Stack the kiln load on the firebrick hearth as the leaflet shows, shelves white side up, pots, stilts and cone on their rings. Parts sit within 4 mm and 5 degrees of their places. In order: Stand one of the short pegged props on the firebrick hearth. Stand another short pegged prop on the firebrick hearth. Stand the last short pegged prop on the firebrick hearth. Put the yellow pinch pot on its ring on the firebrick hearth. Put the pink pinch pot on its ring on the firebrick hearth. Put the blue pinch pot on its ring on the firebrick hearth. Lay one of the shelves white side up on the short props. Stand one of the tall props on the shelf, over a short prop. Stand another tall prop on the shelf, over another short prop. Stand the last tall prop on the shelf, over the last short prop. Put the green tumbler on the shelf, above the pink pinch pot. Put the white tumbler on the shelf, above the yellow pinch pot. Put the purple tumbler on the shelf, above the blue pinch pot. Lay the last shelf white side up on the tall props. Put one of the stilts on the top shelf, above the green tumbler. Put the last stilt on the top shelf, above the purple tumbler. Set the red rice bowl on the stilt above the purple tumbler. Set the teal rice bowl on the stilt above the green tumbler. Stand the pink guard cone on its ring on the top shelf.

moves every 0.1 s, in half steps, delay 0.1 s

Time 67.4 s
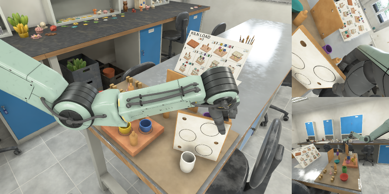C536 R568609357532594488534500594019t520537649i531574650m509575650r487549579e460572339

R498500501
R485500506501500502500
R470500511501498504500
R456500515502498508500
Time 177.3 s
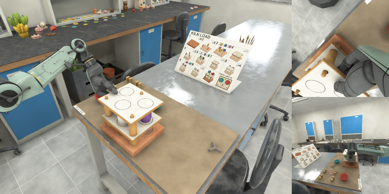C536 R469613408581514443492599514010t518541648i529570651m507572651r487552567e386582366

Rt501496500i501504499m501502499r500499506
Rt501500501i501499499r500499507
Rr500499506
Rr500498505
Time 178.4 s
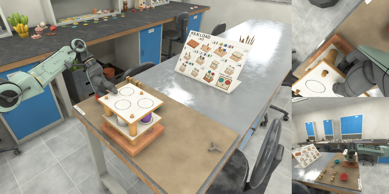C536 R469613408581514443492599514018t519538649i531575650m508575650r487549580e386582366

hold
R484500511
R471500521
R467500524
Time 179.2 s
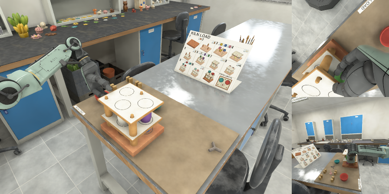C536 R462613413581514443492599514018t519538649i531575650m508575650r487549580e384582369

hold
hold
Rt500495501i500507502m499496497
Rt499480503i497524504m498483483
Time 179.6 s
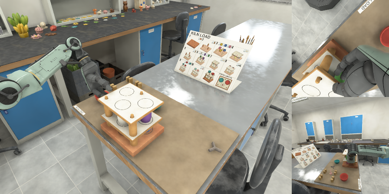C536 R462613413581514443492599514018t519537649i531575650m508575650r487549580e385582369

Rt500462501i496538501m499476461
Rt500457498i493539497m500485452
Rt501468496i494528495m501495460
Ri493514496m501501479
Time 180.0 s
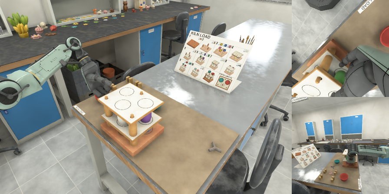C536 R462613413581514443492599514068t519497650i525617651m507552604r487549580e385582369

Rm501500491
hold
hold
R492490500t500501500i500493501
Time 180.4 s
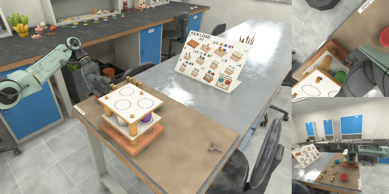C536 R462613413581514443492599514082t520487648i520625648m508553590r487549580e385582369

R482478501502496499500t500504501i500490502
R467470508500492494500t500508501i500488501
R460464512495490489500t500510501i500489501
R481462514491492490500t500511500i500489500
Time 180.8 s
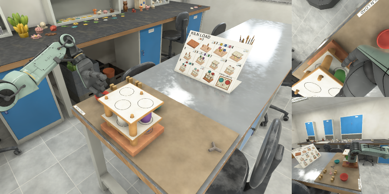C536 R456606415584511448495599513068t520495649i520611650m508553590r487549580e381583367

R510466507490498495500t500511500i500489499
R530482497497506503500t500510500i500489493
R538502487505512509500t500509499i501490488
R527516486507510508500t500510493i502491483
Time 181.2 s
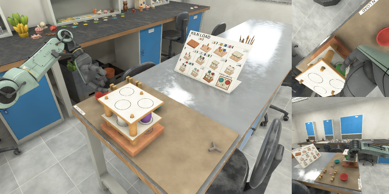C536 R459602415584509446496599510050t520506649i520598646m508553590r487549580e382582369

R512520490506506507500t501511487i502491487
R503512497t502511482i502491492
Rt502508486i501490498
Rt501508492i501494500
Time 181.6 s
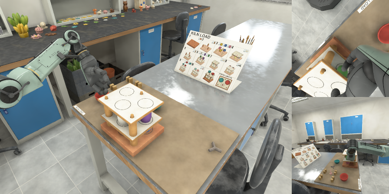C536 R462605413581514443492599514027t522522631i523584630m508553590r487549580e385581370

Rt500509497i500495500
Rt500509499i500496500
B502500500
Rt500502500 B512500500
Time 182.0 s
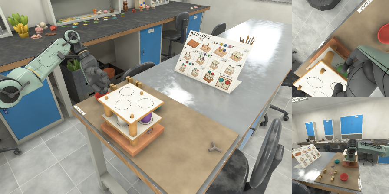C536 R462605413581514443492599514015t522532629i523579631m508553590r487549580e385581370

Rt500501500 B526500500
Rt500502500 B534500500
Rt500500499i500498499 B532500499
Rt500501500i500501500 B522500499
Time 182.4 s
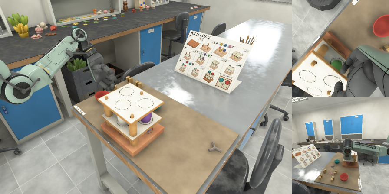C536 R473606422581515443492599513012t522534628i523578631m508553590r487549580e395581378

Rt500501500i500501500
Ri500501500
hold
hold
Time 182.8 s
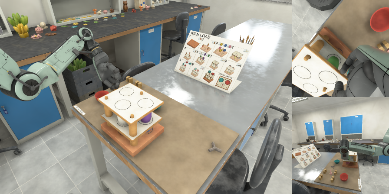C536 R473605422581514443492599514012t522535629i523578630m508553590r487549580e397581379

hold
hold
hold
hold
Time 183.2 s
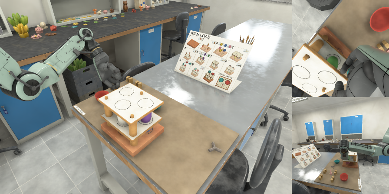C536 R474606423581514443492599513012t522535628i523578630m508553590r487549580e397581379

hold
hold
R512490513503502503500
R524480526508506506500
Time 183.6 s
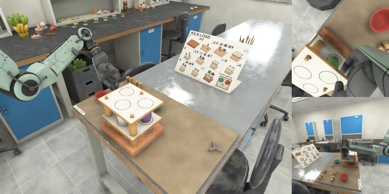C536 R474605423581515443492599514012t522535628i523578630m508553590r487549580e397581379

R540480543515512510500
R552486558520516513500
R560494568525518515500
R562504569528518517500
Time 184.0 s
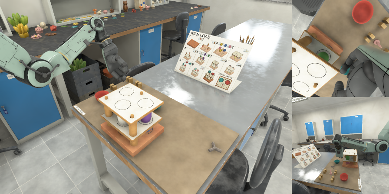C536 R483602434573528438486595527012t522535628i523578630m508553590r487549580e405575390

R560514568527518515500
R554524563529518514500
R546542557531518514500
R540558551531516514500
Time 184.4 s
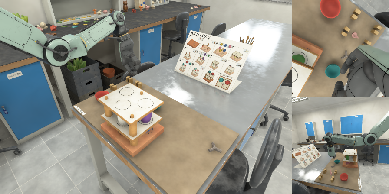C536 R495607448559548435482586548012t522535628i523578630m508553590r487549580e420561403

R530570539533516513500
R519576530535516513500
R513572521532518511500
R506566515532518509500
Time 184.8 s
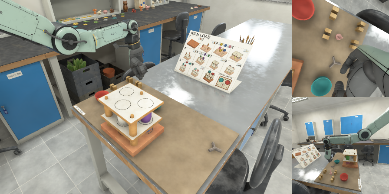C536 R500623457544567441483571568012t522535628i523578630m508553590r487549580e430551406

R503556510532518509500
R501548504532518509500
R502536501532518509500
R502532499532518511500
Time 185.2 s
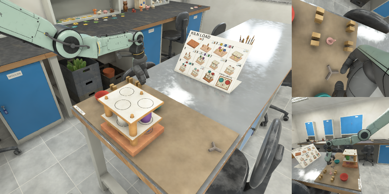C536 R500636459529584454491551586012t522535628i523578630m508553590r487549580e433554400

R502526499531520512500
R501522498530520510500
R501518498530520510500
R499516496528520511500
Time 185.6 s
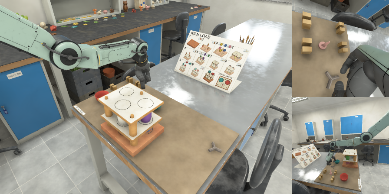C536 R500641460516594471501529596012t522535628i523578630m508553590r487549580e433560391

R501514496528520511500
R501516496528518511500
R501516496528518511500
R500516494526518509500
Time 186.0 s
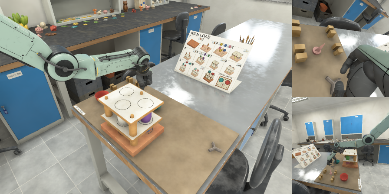C536 R500644460506599487512512599012t522535628i523578630m508553590r487549580e432565386

R501518496519514507500
R501518498512508505500
R499512498
hold
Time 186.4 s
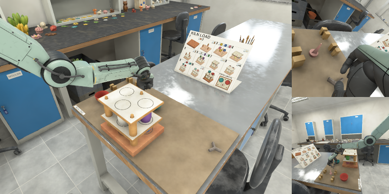C536 R500648460500600500521500598012t522535628i523578630m508553590r487549580e431568381

hold
R498500501
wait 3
R499500502
hold
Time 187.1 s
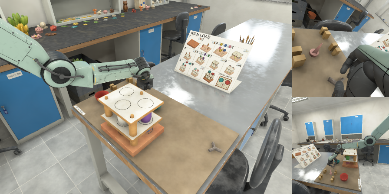C536 R500648460500600500521500598012t522535628i523578630m508553590r487549580e431568381

hold
hold
R500514500
R499528498
R499534498501500502500
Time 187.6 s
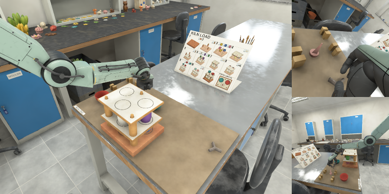C536 R499649460500600500521500598012t522535628i523578630m508553590r487549580e431567381

R502530499
R502524499
R499516498
R500506500
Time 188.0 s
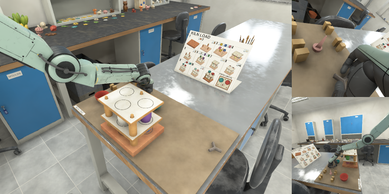C536 R499656460499600500521500598012t522535628i523578630m508553590r487549580e435564383

hold
hold
Rt500501500i500499500
Rt500504500i500495500
hold
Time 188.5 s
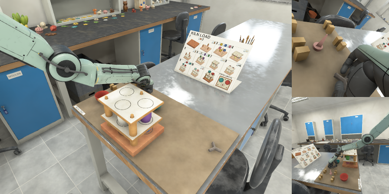C536 R499657460500600500521500598010t522536629i523577630m508553590r487549580e435564383

Rt500504500i501495500
Ri501495500
Ri501495500
Rt500501500i500495500
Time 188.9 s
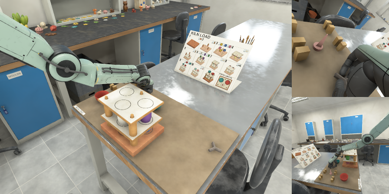C536 R499657460500600500521500598003t522540629i525570630m508553590r487549580e435564383

Rt500502500i500495500
Rt500504500i500495500
Rt500504500i501495500
Rt500501499i500499499
Rt501503498i501498498m500500497r500500497
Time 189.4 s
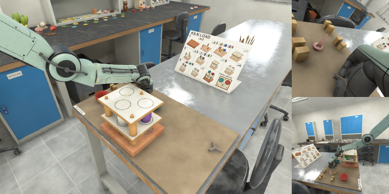C536 R499657460500600500521500598000t522541629i525566631m508552590r487549580e435564383

Rm500499496r500500496
Rt501504498i501496498
Rt500504499m500500496r500500496
Rm500500496
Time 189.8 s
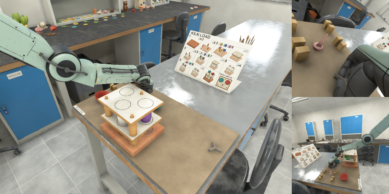C536 R499657460500600500521500598000t523542628i525566630m508552586r487549576e435564383

Rm500500496r500500497
R500498500m500500496r500501497
R500490500
R500480500
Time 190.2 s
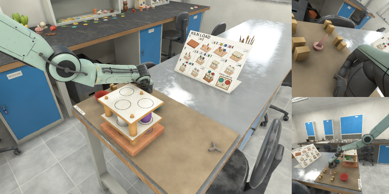C536 R499657460500600500521500598000t522542629i525566631m508552581r487549573e435564383

R500468500m500501498r500501498
R500456500
R498438499
R497420497
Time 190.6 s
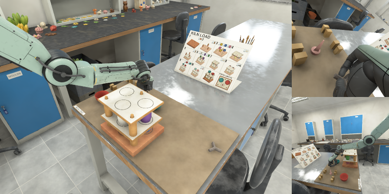C536 R499650460500600500521500598000t522542629i525566631m508553579r487550570e431567381

R495408491
R494402485
R486404473
R480412460498498501500
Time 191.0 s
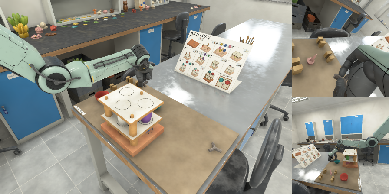C536 R498630458500600500521499598000t522542629i525566631m508553578r487550570e427572377

R472428441
R464444425
R463452417
R467454416497500503500
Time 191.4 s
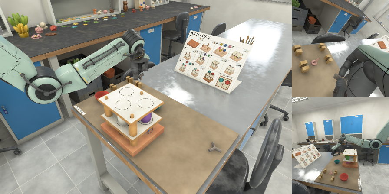C536 R492614445501600500521499598000t522542629i525567631m508553578r487550570e420578370

R468460411
R469466409497502503500
R472484410499504502500
R473504414501506502500
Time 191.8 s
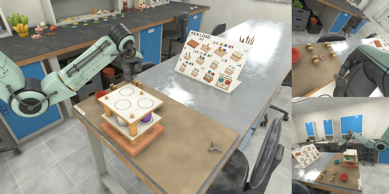C536 R484604424501600500522500598000t522542629i525567631m508553578r487550570e410584358

R480522439
R489532470
R497526490
hold
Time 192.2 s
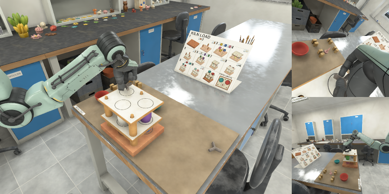C536 R480608412500600500524500597000t522542629i525566631m508553578r487550570e404586353

hold
hold
hold
hold
